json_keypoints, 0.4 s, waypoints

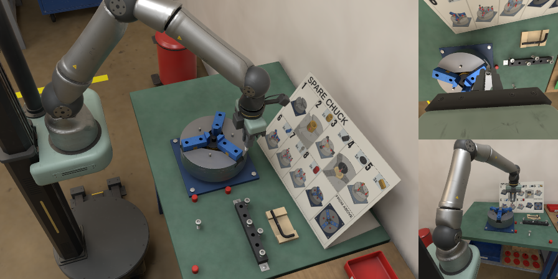R 511 -273 187, 1 -1 -100, -1 -100 1, 13. Base. Camera 155 -968 1140, 21 59 -78, 95 -31 1
{"arm": {"points": [510.1, -272.7, 306.9, 511.2, -256.8, 186.8, 511.0, -290.2, 187.0]}, "base": [0.0, 0.0, 0.000]}

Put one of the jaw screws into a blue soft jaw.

{"arm": {"points": [488.7, -255.3, 295.4, 488.7, -245.9, 175.4, 488.6, -265.9, 175.5]}, "base": [0.0, -0.1, 0.000]}
